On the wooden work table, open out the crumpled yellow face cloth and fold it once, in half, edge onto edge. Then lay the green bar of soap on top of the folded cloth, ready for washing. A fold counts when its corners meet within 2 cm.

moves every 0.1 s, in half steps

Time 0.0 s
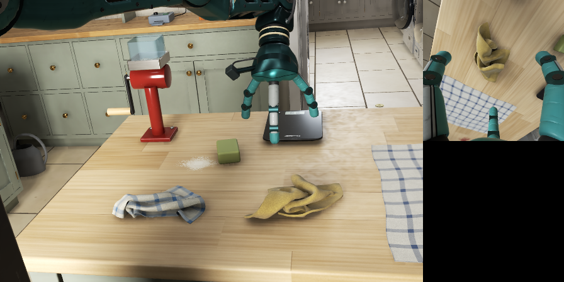C525 R525597475500600500520500598148t500416653i573542653m427542653e487519444

hold
hold
R503502503502504498500
R510504506503510495500
R514508509506514490500
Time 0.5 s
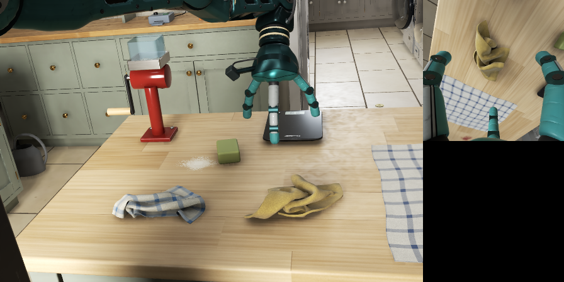C525 R526597475502600501523499597148t500416653i573542653m427542653e487521444

R521512512510520488500
R526512515511528485500
R530514516513534483500
R534514515514538481500e504540489
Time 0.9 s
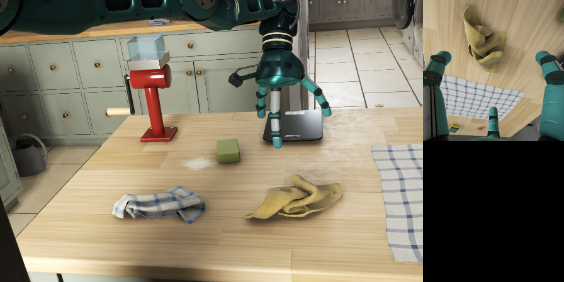C525 R531600479514599507541488590148t500416653i573542653m427542653e488525443

R537514512516544480500e503546485
R537514510518550480500e501550485
R536512507518554480500
R533510499519558482500
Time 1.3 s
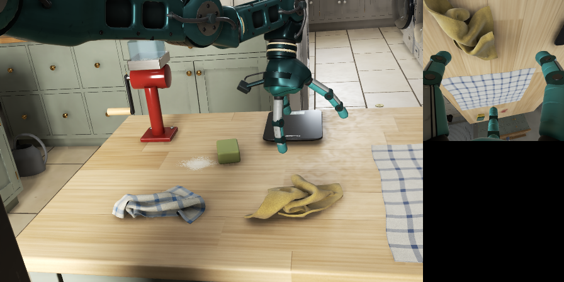C525 R540603481532594510568470567148t500416653i573542653m427542653e488535439

R529510494521562485500
R524510487522566487500
R516508480521568491500
R505506476521568493500
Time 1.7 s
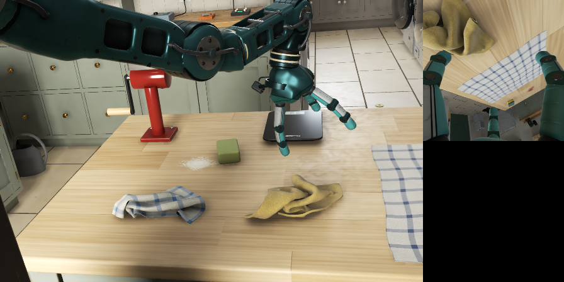C525 R545605478545589505587455522148t500416653i573542653m427542653e487547433

R496506472520568498500
R487508468521568504500
R477506468520566508500
R467506468519564510500
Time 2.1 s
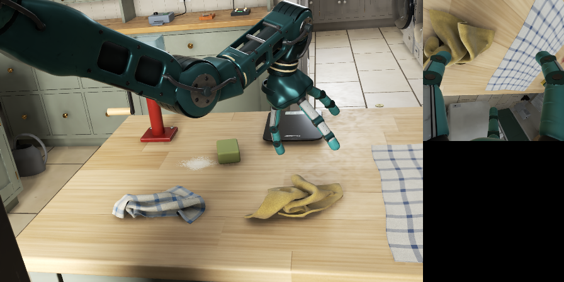C525 R543606471544590495585457470148t500416653i573542653m427542653e484560426

R460504468519562512500
R454504469518558517500
R449502472516552519500
R445498475515548521500
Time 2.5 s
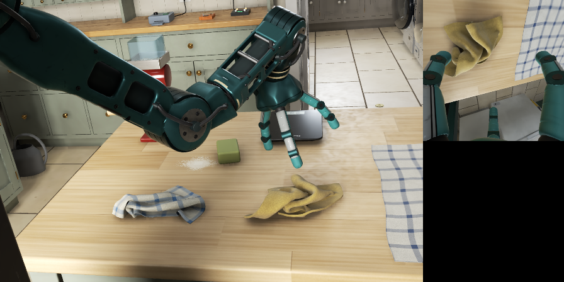C525 R532607465530595492567473431148t500416653i573542653m427542653e479570418

R446496479513542522500
R447496481513538522500
R449494482511534520500
R454492485508528519500
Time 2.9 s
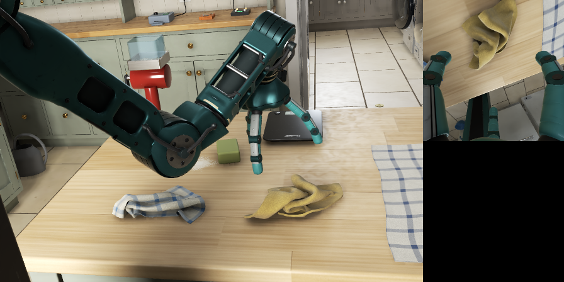C525 R520606461512599495546490412148t500416653i573542653m427542653e474577412

R459494490508522517500
R465494491507518513500
R474494493504512511500
R483496496502508508500
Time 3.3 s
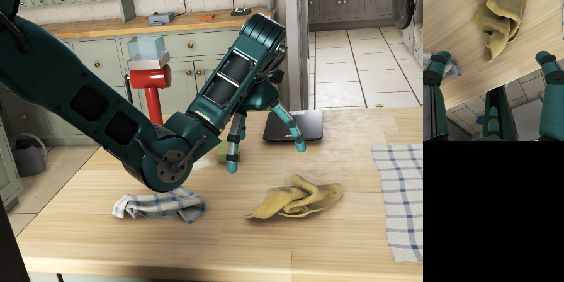C525 R512604459502600500534499406148t500416653i573542653m427542653e471580409

R491498498501504504500
hold
hold
hold
R500506500e500506500
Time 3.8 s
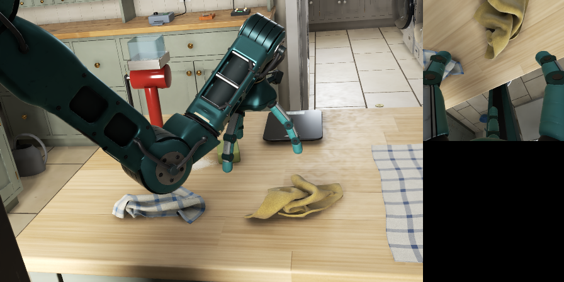C525 R511604459500600500532500405148t500416653i573542653m427542653e471580409

R500520500e500520500
R500538500e498536498
R500548500e497544497
R500552500e497544497
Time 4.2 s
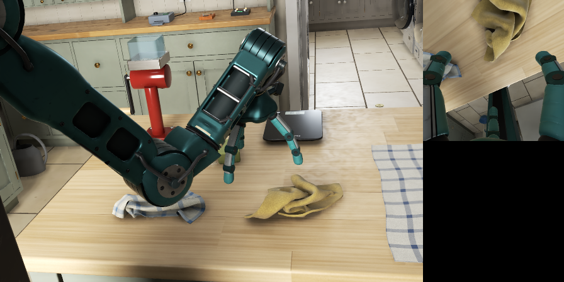C525 R511611459500600500533500405148t500416653i573542653m427542653e470587408

R500544500e498542498
R500538500e500540500
R500532500e502538502
R500522500e505532503
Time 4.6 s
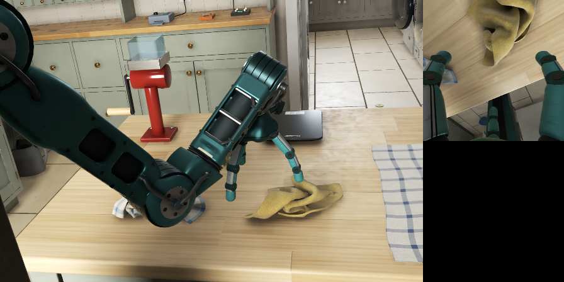C525 R511621458500600500533500405148t500416653i573542653m427542653e470596408

hold
hold
hold
hold
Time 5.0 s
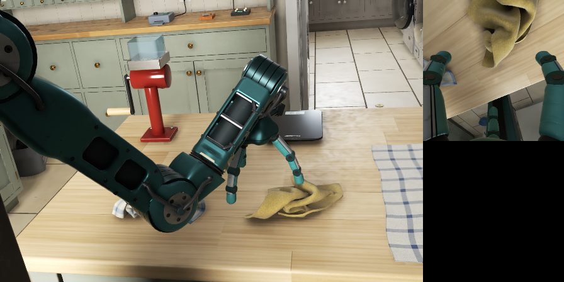C525 R511621459500600500533500405148t500416653i573542653m427542653e471598409

hold
R500502500t500505500i496498500m504498500
R500506500t500511500i491495500m509495500
R498508500t500511500i490494500m510494500
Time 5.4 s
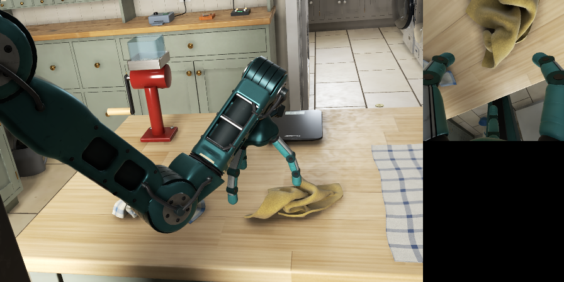C525 R511622458500600500533500405136t500424653i566538653m434538653e471598408

R498508500t500509500i491495500m509495500
R500508500t500506500i491495500m509495500
R500508500t500505500i491495500m509495500
R500510500t500505500i491495500m509495500
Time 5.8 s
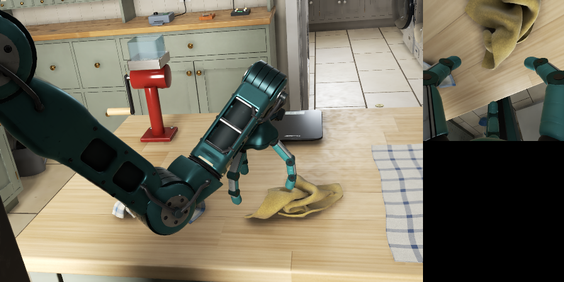C525 R511624458500600500533500405114t500432653i555532653m445532653e470599408

R500510500t500507500i491495500m509495500
R498508500t500508500i490494500m510494500
R498508498t500508500i490494500m510494500
R498510498t500508500i490494500m510494500
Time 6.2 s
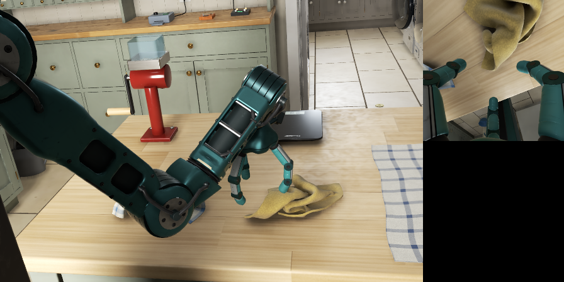C525 R510626458500600500533500405090t500442653i544525653m456525653e469599407

R500510500t500508500i490494500m510494500
R500510500t500508500i490494500m510494500
R500508500t500508500i489494500m511494500
R500508500t500511500i489494500m511494500
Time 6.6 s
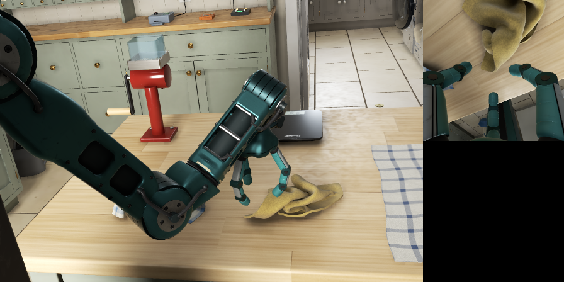C525 R510628458500600500532500405065t500452653i532519653m468519653e468600407

R498508500t500512500i489493500m511493500
R498510498t500512500i495497500m505497500
R500510500t500513499i495497499m505497499
R500510500t500513499
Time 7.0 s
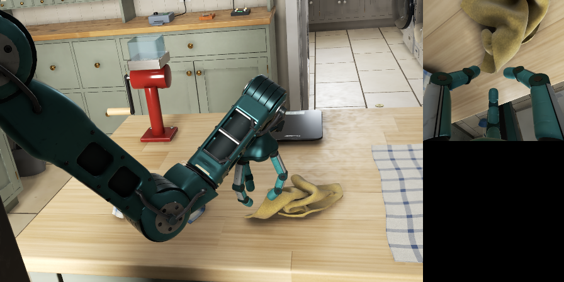C525 R510630458500600500533500405042t500467653i524514653m476514653e468600406

R500512500t500507498i489493496m511493496
R500520500t500501500i499499500m501499500
R500528500t500501500
R498534498t500510497i491495496m509495496
